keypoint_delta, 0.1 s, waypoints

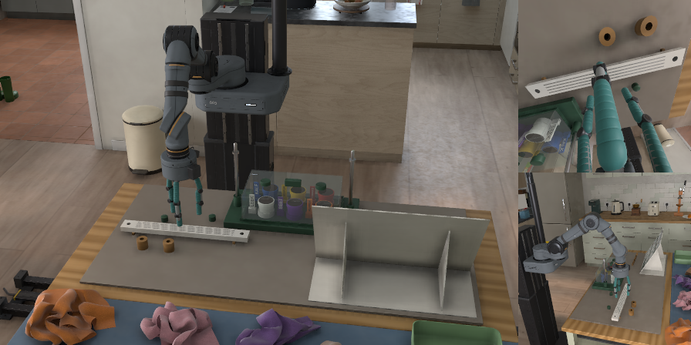R -244 1060 1681, 1 100 0, -94 1 -33, 76. Base. Camera 1141, -1 48 88, 100 2 0

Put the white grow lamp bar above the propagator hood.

R501505501498502499498500498 B500501500
